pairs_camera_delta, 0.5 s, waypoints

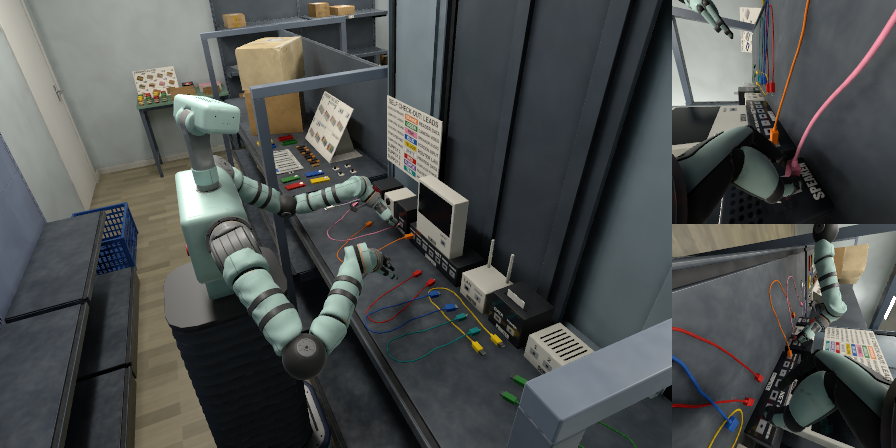R 166 140 1193, 74 52 43, -12 -52 85, 14, tips 13 21 104, 13 58 106, 6 36 62. L 225 3 1540, 65 49 58, -37 -46 80, 4, tips 14 -27 104, 13 -50 105, 6 -38 53. Base. Camera 882, -7 -84 -53

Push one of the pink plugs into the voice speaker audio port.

R: position x=+0 y=+0 z=+0 grip=+1 thumb thumb_x=+0 thumb_y=+0 thumb_z=+0 index index_x=+0 index_y=+0 index_z=+0 middle middle_x=+0 middle_y=+0 middle_z=-1 | L: position x=+13 y=-5 z=+4 rotation rx=+0.1 ry=+0.5 rz=+0.3 grip=-4 thumb thumb_x=+1 thumb_y=-24 thumb_z=-11 index index_x=+5 index_y=+24 index_z=-12 middle middle_x=+0 middle_y=+0 middle_z=+0 | base forward=+0 left=+0 turn_left=+0.0
